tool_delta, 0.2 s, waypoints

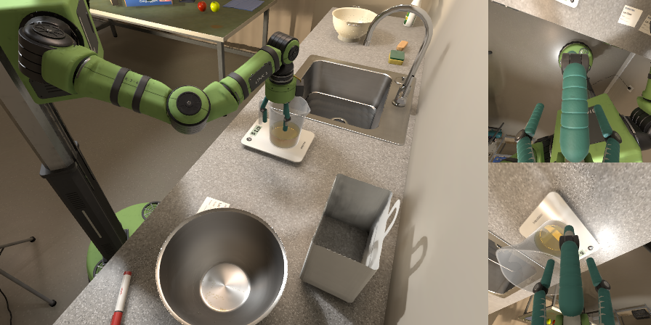R 107 534 707, 5 100 7, -58 9 -81, 68. L -187 223 806, 0 100 0, 31 0 -95, 102. Camera 673, 0 71 70, 100 0 0

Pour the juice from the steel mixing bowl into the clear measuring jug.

R494502458500500500501 L500500500
